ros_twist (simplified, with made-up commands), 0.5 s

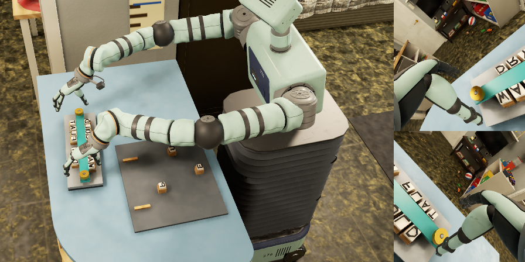R 744 -150 91, 0 0 -100, 100 5 0, 81, tips 13 -10 103, 20 89 104, 6 89 106. L 741 138 93, 0 0 -100, -99 -14 0, 81, tips 12 11 103, 20 -89 104, 5 -90 105. Base. Camera 764 1157 1308, -25 -65 -72, -96 28 8

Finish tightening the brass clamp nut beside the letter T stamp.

right_twist: {linear: {x: -0.029, y: -0.009, z: -0.021}, angular: {x: 0.00, y: 0.00, z: 0.12}}
right_gripper: {position: 0.051}
right_thumb: {thumb_x: 0.000, thumb_y: 0.043, thumb_z: 0.003}
right_index: {index_x: -0.001, index_y: -0.038, index_z: 0.003}
right_middle: {middle_x: 0.000, middle_y: -0.035, middle_z: -0.001}
left_twist: {linear: {x: 0.000, y: -0.008, z: -0.022}, angular: {x: 0.00, y: 0.00, z: -0.02}}
left_gripper: {position: 0.051}
left_thumb: {thumb_x: 0.000, thumb_y: -0.041, thumb_z: 0.004}
left_index: {index_x: -0.001, index_y: 0.040, index_z: 0.003}
left_middle: {middle_x: 0.000, middle_y: 0.036, middle_z: 0.000}
cmd_vel: {linear: {x: 0.000, y: 0.000}, angular: {z: 0.000}}
